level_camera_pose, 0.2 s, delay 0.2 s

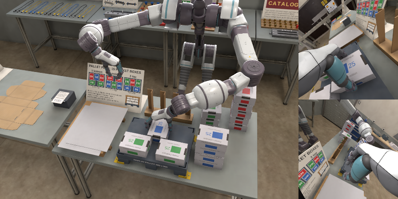R -258 953 1283, 0 100 0, 96 0 -29, 31, tips 22 32 153, 30 83 155, 6 84 155. L 8 1178 1051, -1 100 0, 97 0 -23, 106, tips 21 3 153, 30 -123 155, 6 -123 155. Base. Camera 2035, -3 67 74, 100 5 0
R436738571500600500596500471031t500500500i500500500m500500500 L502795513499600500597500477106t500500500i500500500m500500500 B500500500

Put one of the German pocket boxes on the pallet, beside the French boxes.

L502794513499600500597501477106t500501500i500499501m500499500
